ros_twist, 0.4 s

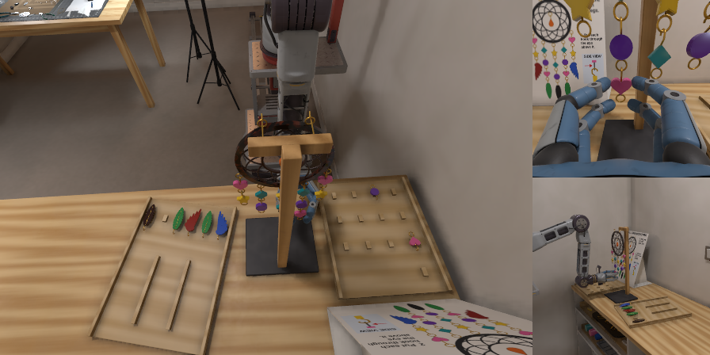R 867 -20 960, 100 0 0, 0 -100 1, 28, tips 18 -21 147, 18 22 147, -18 17 145, -18 -17 145. Base. Camera 1146 -105 1551, -56 1 -83, 6 100 -2

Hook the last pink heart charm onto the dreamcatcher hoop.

twist: {linear: {x: 0.000, y: 0.000, z: 0.000}, angular: {x: 0.00, y: 0.00, z: 0.00}}
gripper: {position: 0.036}
thumb: {thumb_x: 0.000, thumb_y: -0.010, thumb_z: 0.001}
index: {index_x: 0.000, index_y: 0.010, index_z: 0.001}
middle: {middle_x: 0.000, middle_y: 0.012, middle_z: 0.001}
ring: {ring_x: 0.000, ring_y: -0.012, ring_z: 0.001}
cmd_vel: {linear: {x: 0.000, y: 0.000}, angular: {z: 0.000}}
